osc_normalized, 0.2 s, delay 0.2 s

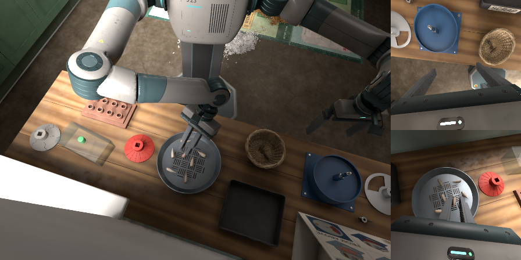R 575 -53 64, 41 -34 -85, -63 -77 0, 21. L 521 434 158, 0 0 -100, 0 -100 0, 128. Base. Camera 847 -25 851, -40 1 -91, -4 100 2

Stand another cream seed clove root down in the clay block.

[-0.005, 0.001, -0.006, 0.000, 0.000, 0.000, 0.67, 0.000, 0.000, 0.000, 0.000, 0.000, 0.000, -1.00, 0.000, 0.000, 0.000]
